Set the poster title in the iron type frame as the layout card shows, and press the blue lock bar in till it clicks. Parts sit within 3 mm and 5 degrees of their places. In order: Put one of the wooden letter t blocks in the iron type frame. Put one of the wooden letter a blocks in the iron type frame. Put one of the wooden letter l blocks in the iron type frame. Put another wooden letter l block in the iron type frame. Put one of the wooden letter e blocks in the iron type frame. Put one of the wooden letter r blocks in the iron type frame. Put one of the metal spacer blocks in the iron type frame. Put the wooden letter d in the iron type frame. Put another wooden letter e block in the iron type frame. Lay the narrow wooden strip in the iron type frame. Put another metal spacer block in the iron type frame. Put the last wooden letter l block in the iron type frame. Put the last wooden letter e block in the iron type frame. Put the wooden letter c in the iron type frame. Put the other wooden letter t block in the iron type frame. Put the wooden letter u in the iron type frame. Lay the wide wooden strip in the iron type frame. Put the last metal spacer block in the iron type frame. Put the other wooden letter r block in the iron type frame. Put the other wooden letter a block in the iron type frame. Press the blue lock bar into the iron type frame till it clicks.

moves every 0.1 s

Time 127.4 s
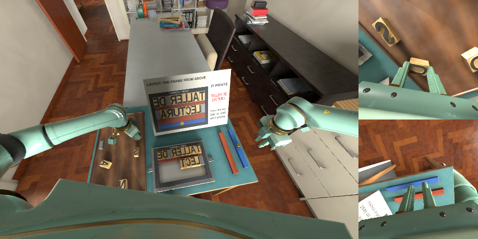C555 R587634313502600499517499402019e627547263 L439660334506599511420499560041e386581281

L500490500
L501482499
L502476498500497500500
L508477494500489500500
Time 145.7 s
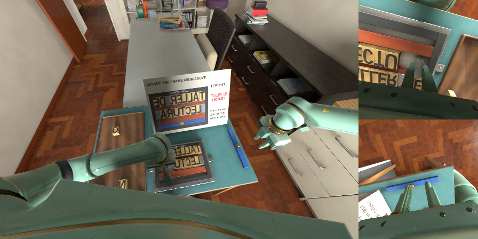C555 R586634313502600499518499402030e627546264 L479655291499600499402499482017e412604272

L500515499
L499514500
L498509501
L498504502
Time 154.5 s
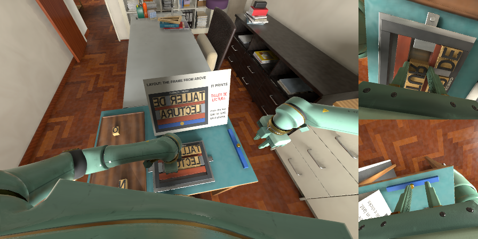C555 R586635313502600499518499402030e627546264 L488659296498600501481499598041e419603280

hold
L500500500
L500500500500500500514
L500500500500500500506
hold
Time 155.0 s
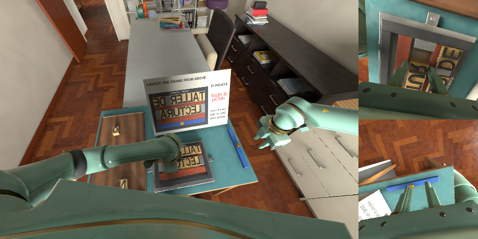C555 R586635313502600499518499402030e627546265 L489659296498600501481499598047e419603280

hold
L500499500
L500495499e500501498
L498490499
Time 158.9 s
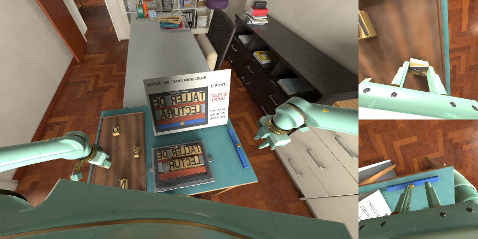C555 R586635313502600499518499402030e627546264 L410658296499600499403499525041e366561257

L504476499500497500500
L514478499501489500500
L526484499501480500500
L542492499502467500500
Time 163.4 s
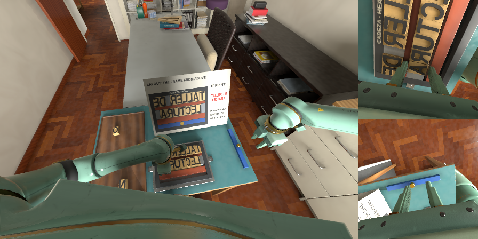C555 R584636314502600499517499402034e626546266 L484658292501600499519499402047e414605272

R474524516 L499491500
R476530513 L493485500
R484531509 L485482499
R493524504 L467486500e469488494
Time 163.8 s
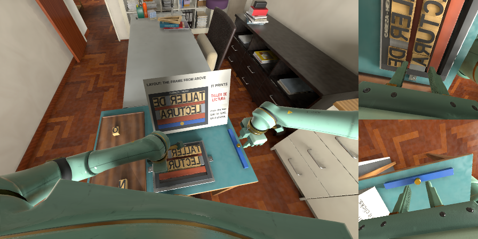C555 R575649319502600499518498402034e617554275 L480652292502600499519499402047e411603273

R498514501 L449493502e453481487
R499506499 L434497502e441471482
L427499502e438461479
L425499503e440452477
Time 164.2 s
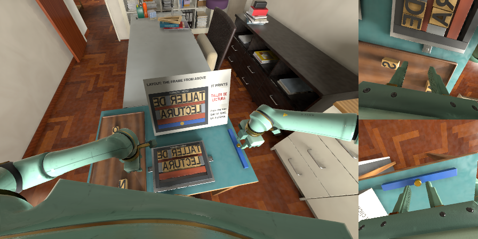C555 R575651319502600499518499402034e616556276 L452651293502600499519499402047e388592266

L425499503
L429498503
L435497504
L452492503
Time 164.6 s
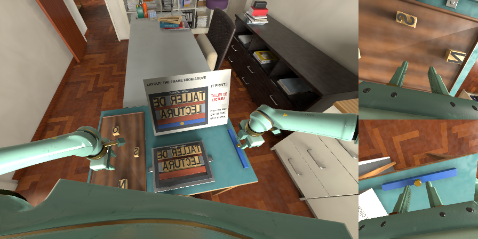C555 R575651319502600499518499402034e616556276 L424650294501600499519499402047e369568259

L470487502
L486488500
L495492500
L500496500
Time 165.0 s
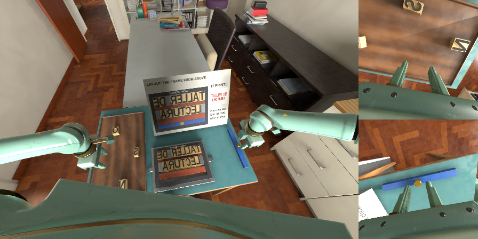C555 R575651319502600499518499402034e616556276 L419646294501600499519499402047e365558258

L500498500
hold
hold
R500503500
R500507501
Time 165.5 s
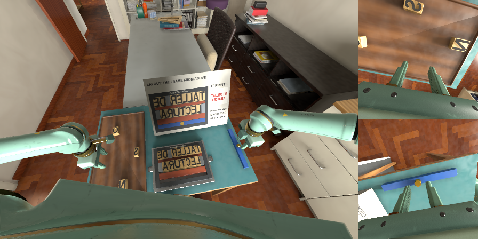C555 R575651320502600499517499402034e616557276 L419646294501600499519499402047e365558258

R499514501
R499519501
R500517500
R500511500
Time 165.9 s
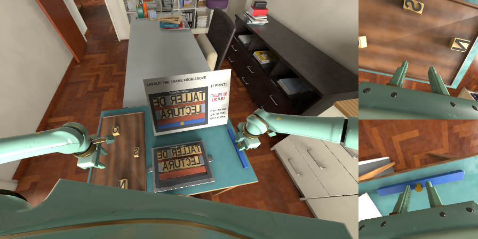C555 R575657320502600499517499402034e614561277 L419646294501600499519499402047e365558258

hold
R500501500500500500466
hold
hold
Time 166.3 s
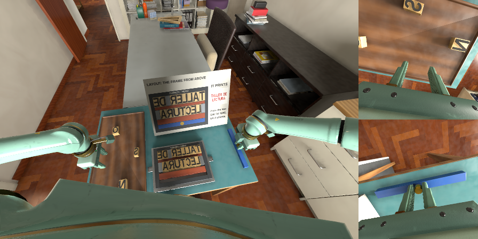C555 R575659320502600499518499402017e613562277 L419646294501600499519499402047e365558258

hold
hold
R500496499
R500490499
R501480500
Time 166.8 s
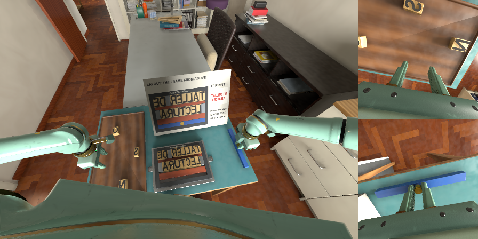C555 R575658320502600499518499402017e614561277 L419646294501600499519499402047e365558258

R500474499
R493474496500505498500
R483478492500511496500
R466487484500522492500
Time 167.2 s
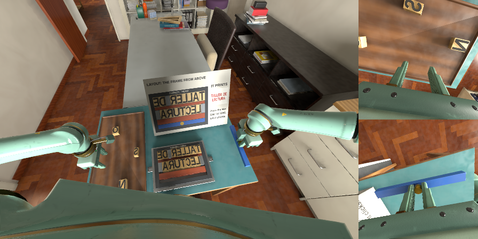C555 R572648318504600499510499401017e615555277 L419646294501600499519499402047e365558258

R451495476498532489500
R440499469497539487500
R434499465495542487500
R433498463493543488500
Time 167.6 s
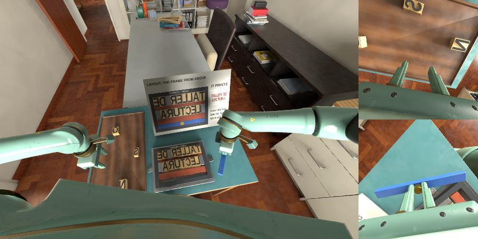C555 R549646306519598489458498409017e599562289 L419646294501600499519499402047e365558258

R432498463491543489500
R431498463489543490500
R432499463488542492500
R439500467489538495500
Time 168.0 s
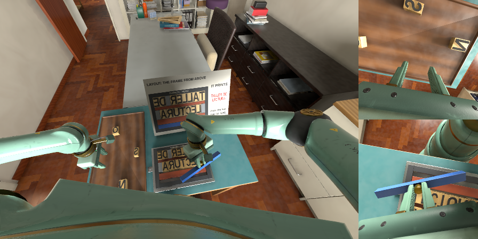C555 R520646290518591462413497451017e576574293 L419646294501600499519499402047e365558258

R449502474490532497500
R467506484494521499500
R484508492497510500500
R495507498499504501500
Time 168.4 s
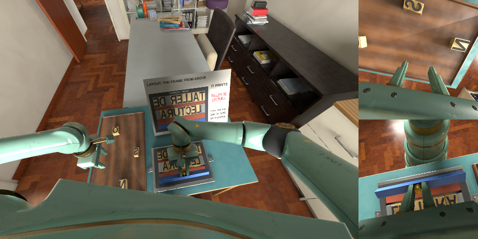C555 R504648282506586449402497482017e567583290 L419646294501600499519499402047e365558258

hold
hold
hold
R501502500
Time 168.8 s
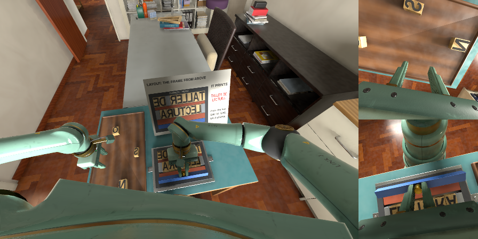C555 R504648282505586449401496483017e567583289 L419646294501600499519499402047e365558258

R501505500
R501508499
R500509499
R501506499
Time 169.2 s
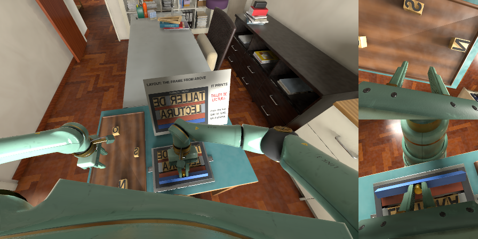C555 R504652282505586449401496483017e566585288 L419646294501600499519499402047e365558258

R501503500
R502501500
R502500500500500499500
R501500500500500498500
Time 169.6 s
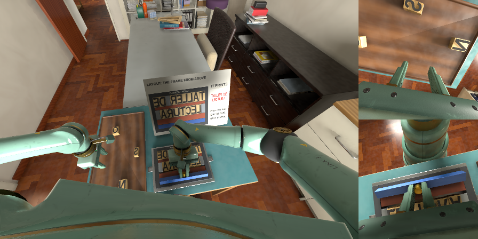C555 R505653282505586449401496483017e566585288 L419646294501600499519499402047e365558258

R500501501501500497500
R500501502
R499500503
R499499504
